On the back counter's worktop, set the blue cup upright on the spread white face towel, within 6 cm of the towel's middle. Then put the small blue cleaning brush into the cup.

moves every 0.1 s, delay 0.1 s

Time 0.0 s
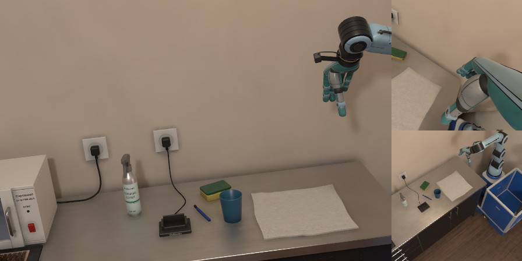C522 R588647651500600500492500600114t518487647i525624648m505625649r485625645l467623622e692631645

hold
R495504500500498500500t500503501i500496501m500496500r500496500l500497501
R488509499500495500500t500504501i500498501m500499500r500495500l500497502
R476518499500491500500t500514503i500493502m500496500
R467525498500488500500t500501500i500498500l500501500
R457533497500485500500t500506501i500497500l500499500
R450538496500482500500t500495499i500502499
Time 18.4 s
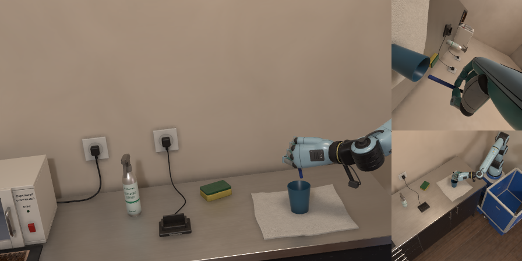C522 R557684652479520596402500479000t521542627i523565630m508554575r488551567l474550561e694633642

hold
R499500500496500500500
R499500501493500499500
R498501501489500498500
R497504500486500498500
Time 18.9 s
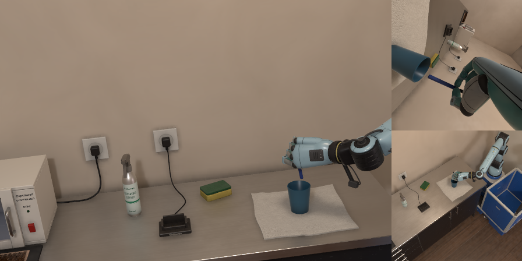C522 R557684653480524595402500479000t521542627i523565630m508554575r488551567l474550561e695633643

R497515500487500498500
R498529500489500498500
R499541500
R500545500
R500541500
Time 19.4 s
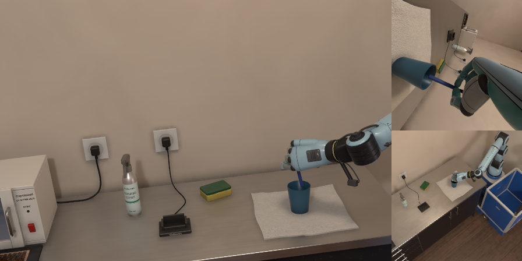C522 R556694652481538591402500480000t521542627i523565630m508554575r488551567l474550561e693633643

R500535500
R500527500
R500521500
R500513500
hold
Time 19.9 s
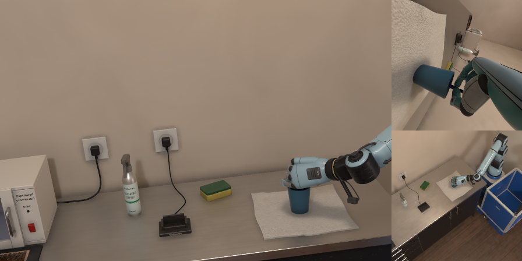C522 R556707652481539590402500480000t521542627i523565630m508554575r488551567l474550561e689635641

hold
hold
hold
Rt501505498i500496498
R500499500t501500500i500499500
R500498500t500499500i500501500
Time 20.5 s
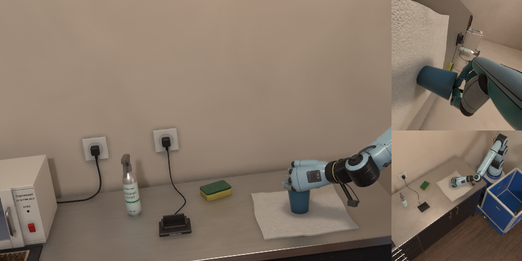C522 R556708652481539590402500479000t521542627i522565631m508554575r488551567l474550561e689635641

hold
R501497500t500498500i500502500
R501497500t500496500i499507499m500499505r500499502l500500503
R501491500t500493501i499509499m500498509r500498507l500499504
R500485500t499491501i498511499m500498509r500498505l501496505
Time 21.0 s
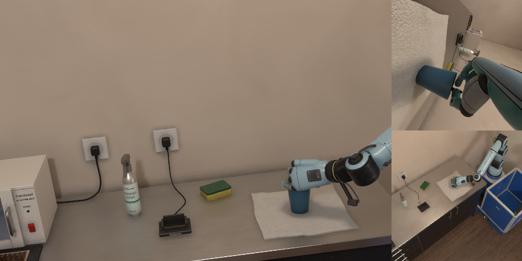C522 R556707652481539590402500479005t521539627i522570630m508553578r488550568l474549562e690635642

R501474499t499490501i499510500m500500507l501498505
R502465497t499490500i499510500m500500505r500498504l500500504
R508457491t498489505i499510501l500501503
R513454484t497489510i498510506r500499503
R518457478t498492512i498509509r500500502l501500501
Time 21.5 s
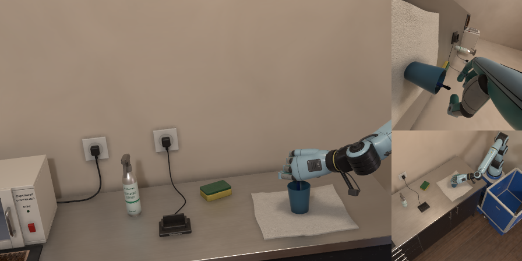C522 R557695651481539590402500479029t519522632i520587630m508551588r488547576l474547569e695633643

R520463476t497496506l501499501
R518473478t500499500r500501502
R515479482t501501497i500500501l500499501
R509488489t501501498
R505494494
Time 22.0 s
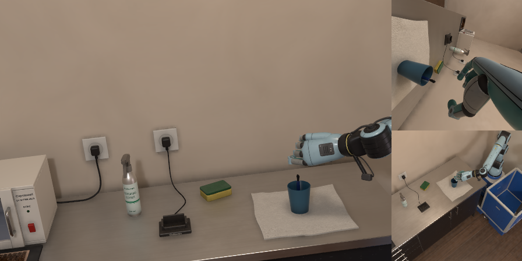C522 R565682643481539590402500479038t518517638i518594639m508551588r488548578l475546571e701631643

hold
hold
hold
hold
hold
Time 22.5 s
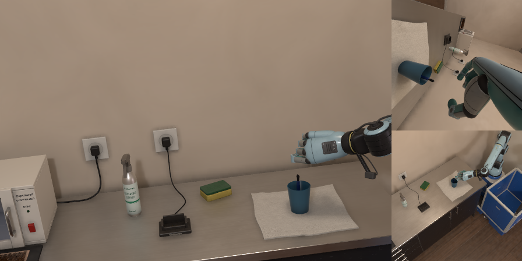C522 R565681642481539590402500479038t517517638i518594639m508551588r488548579l474546571e702631643

hold
hold
hold
hold
hold
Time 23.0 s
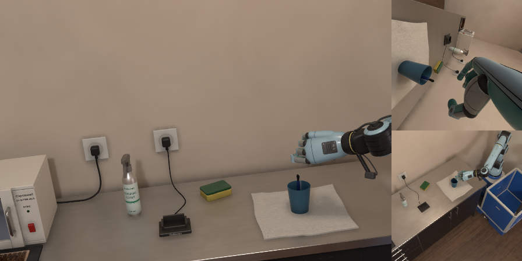C522 R565681642481539590402500479038t517517638i518594639m508551588r488548579l474546571e702631643

done
